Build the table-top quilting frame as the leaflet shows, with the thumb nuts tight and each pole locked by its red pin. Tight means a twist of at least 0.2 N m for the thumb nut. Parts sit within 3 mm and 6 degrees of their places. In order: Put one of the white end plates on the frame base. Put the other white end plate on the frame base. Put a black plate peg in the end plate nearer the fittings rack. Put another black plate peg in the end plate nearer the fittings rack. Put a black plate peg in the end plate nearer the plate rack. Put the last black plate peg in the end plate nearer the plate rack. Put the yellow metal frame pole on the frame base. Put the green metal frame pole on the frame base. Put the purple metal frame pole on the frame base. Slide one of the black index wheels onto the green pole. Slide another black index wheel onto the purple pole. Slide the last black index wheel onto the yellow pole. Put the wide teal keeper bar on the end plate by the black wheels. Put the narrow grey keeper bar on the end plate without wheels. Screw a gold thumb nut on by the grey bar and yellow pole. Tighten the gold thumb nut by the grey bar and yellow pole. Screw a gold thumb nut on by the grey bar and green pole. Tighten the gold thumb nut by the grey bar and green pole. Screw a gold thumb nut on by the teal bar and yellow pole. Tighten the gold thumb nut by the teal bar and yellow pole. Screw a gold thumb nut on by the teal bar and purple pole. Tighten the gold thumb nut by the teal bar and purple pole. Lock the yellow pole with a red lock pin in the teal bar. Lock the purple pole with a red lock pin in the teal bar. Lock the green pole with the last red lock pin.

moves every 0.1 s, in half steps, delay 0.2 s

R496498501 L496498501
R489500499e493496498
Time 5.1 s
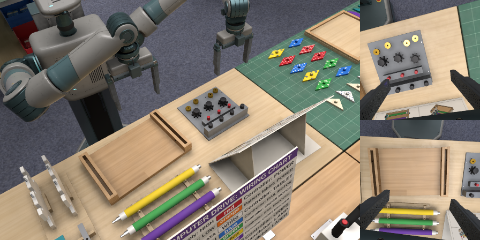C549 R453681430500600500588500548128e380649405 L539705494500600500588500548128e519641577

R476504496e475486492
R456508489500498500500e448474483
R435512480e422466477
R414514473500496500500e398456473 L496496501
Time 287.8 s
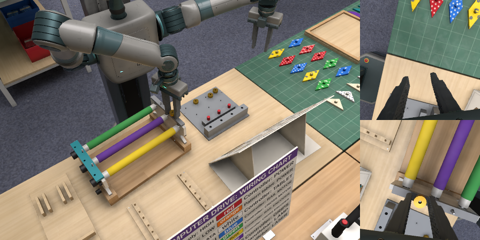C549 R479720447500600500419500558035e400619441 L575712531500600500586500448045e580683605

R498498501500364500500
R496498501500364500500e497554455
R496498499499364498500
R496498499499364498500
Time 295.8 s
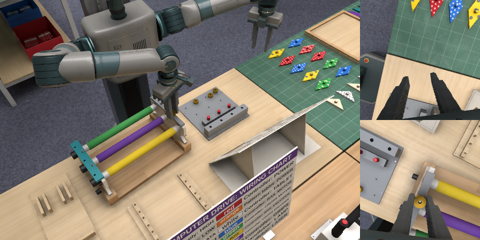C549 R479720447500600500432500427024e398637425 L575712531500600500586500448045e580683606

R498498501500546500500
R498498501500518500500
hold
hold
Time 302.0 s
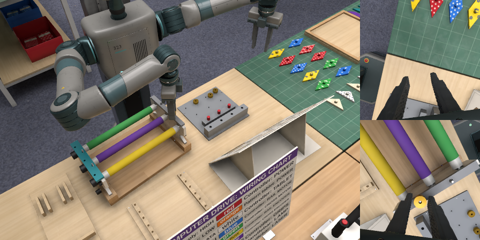C549 R479720447500600500506500600024e403670412 L575712531500600500586500448045e580683606

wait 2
R496498501499538498500
R496498501499576498500
R496498501499606498500e491474504
R496498501500616500500
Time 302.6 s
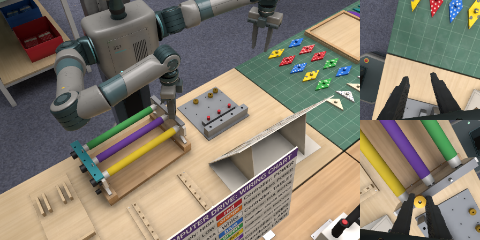C549 R479720447500600500516500599024e404670412 L575712531500600500586500448045e580683605

R496498501500618500500
R498498501500620500500
R498500501500620500500e494468508
R498500501500614500500
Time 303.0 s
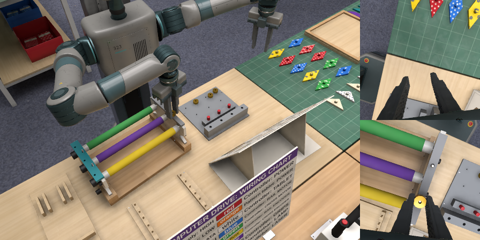C549 R479720447500600500573500569024e402666413 L575712531500600500586500448045e580683605

R498500501499582498500
hold
hold
hold
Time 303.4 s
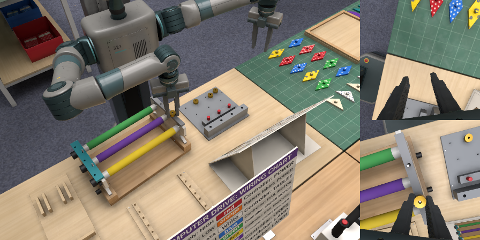C549 R479720447500600500598500517024e401661414 L575712531500600500586500448045e580683605

hold
hold
R498500501500538500500
R498500501500576500500
R498500501500606500500e494470510
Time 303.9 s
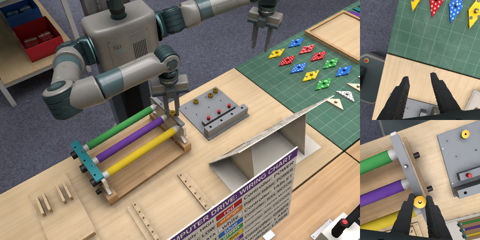C549 R479720447500600500599500514024e401660414 L575712531500600500586500448045e580683605

R496500501500616500500
R496500501500618500500
R496500501500618500500
R496500501500618500500
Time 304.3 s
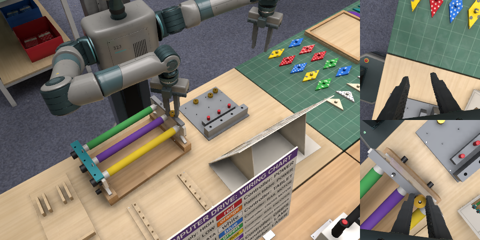C549 R479720447500600500593500465024e400656416 L575712531500600500586500448045e580683605

R498498501500614500500e498464515
R499498502500582500500
hold
R498498501500516500500
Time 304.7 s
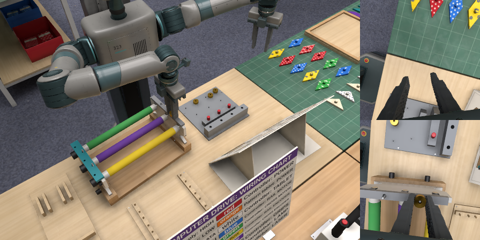C549 R479720447500600500551500414024e399651418 L575712531500600500586500448045e580683605

hold
hold
hold
R496498501500538500500
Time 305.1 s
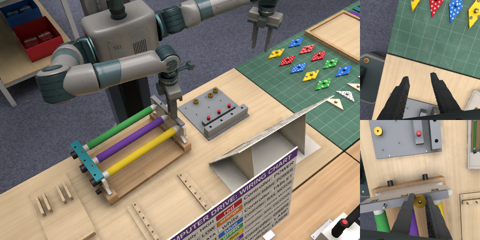C549 R479720447500600500533500406024e399648419 L575712531500600500586500448045e580683605

R496498501500576500500
R498498501500606500500e499464519
R499498502500616500500
R499498502500618500500
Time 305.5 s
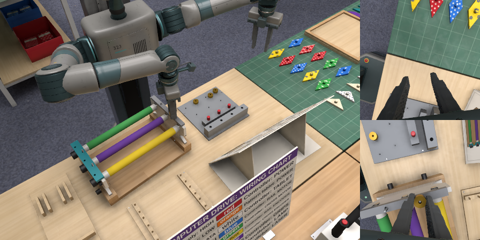C549 R479720447500600500516500401024e398647420 L575712531500600500586500448045e580683606

R497498503500620500500
R496498501500620500500
R496498501500612500500e503458528
R496498501500580500500
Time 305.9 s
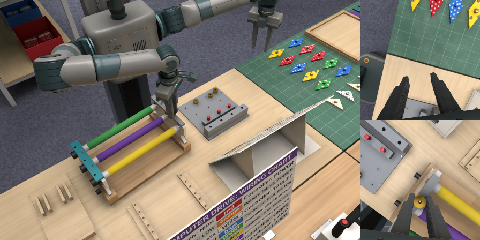C549 R479720447500600500451500413024e398640423 L575712531500600500586500448045e580683605

R497498503500544500500
hold
hold
hold
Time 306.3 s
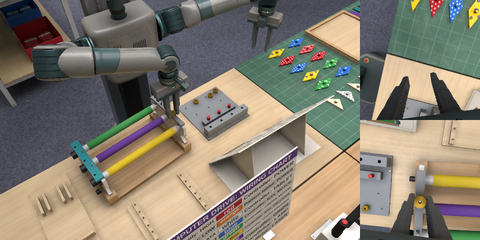C549 R479720447500600500415500448024e398634427 L575712531500600500586500448045e580683605

hold
R496498501500538500500
R496500501500576500500
R498500501500606500500
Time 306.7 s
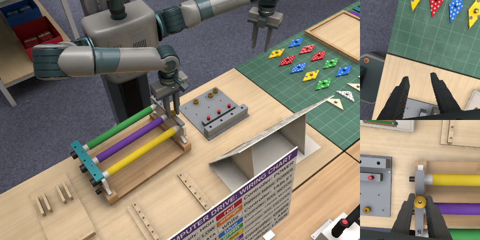C549 R479720447500600500413500450024e398634427 L575712531500600500586500448045e580683605

R499500502500616500500
R499500502500618500500e513454544
R498500501500620500500
R496500501500620500500
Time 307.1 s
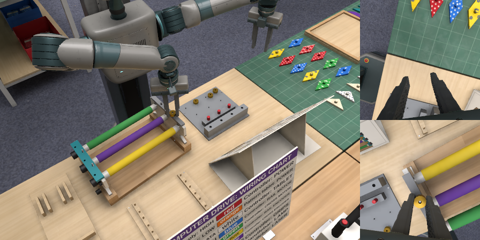C549 R479720447500600500400500505024e398629431 L575712531500600500586500448045e580683605

R496500501500612500500
R496500501500580500500
R496500501500544500500
hold
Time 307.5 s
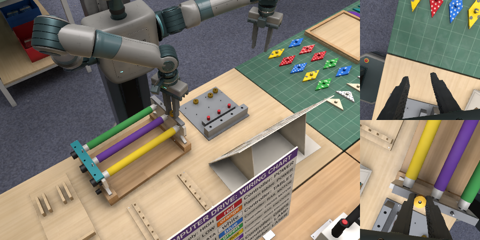C549 R479720447500600500425500566024e400621439 L575712531500600500586500448045e580684605

hold
hold
hold
R498500501501498502514
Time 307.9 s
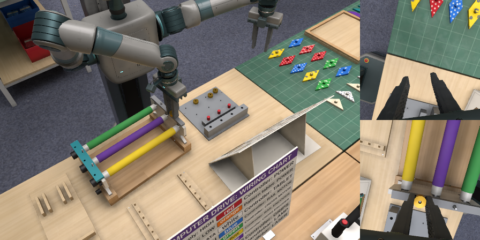C549 R479720447501600500434501575024e400619442 L575712531500600500586500448045e580684605

R498500501501498502511
hold
hold
R496496501
hold
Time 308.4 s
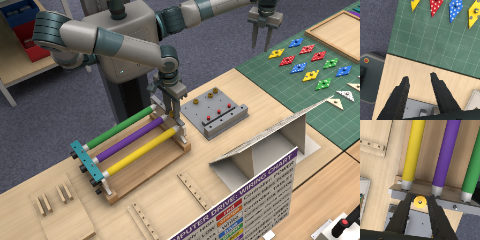C549 R479721447500600500433500575035e401619442 L575712531500600500586500448045e580684605

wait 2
R498498501499478498500
R498498501499454498500
R496500501500418500500
R496500501500392500500
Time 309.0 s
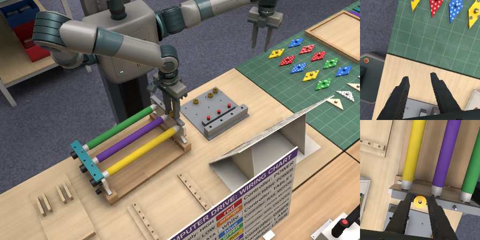C549 R479720447500600500432500573035e401619441 L575712531500600500586500448045e580684605

R498498501500374500500
R498498501500366500500e493554450
R498498501500364500500
R498498501500364500500
